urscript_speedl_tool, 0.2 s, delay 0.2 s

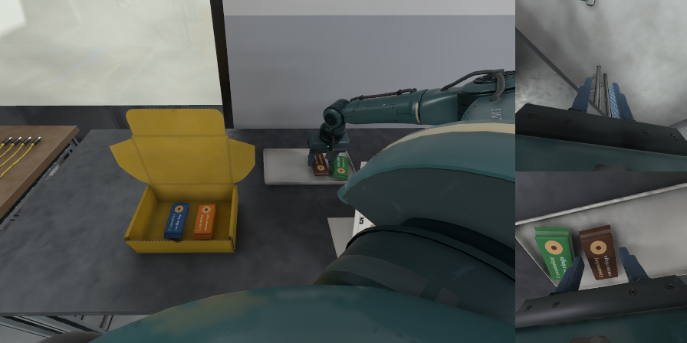R 213 535 566, -1 99 15, -100 0 -4, 60. L -443 386 -22, 0 100 0, -77 0 -64, 30. Base. Head -40 46. Camera 571, 0 72 70, 100 0 0

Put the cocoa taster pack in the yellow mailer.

speedl(in_tool([0.001, -0.002, 0.005, 0.00, 0.00, 0.00]), a=5) # right
rq_move(170) # right
speedl(in_tool([0.000, 0.000, 0.000, 0.00, 0.00, 0.00]), a=5) # left
rq_move(186) # left
set_base([0.000, 0.000, 0.00])
set_head([0.00, 0.00])
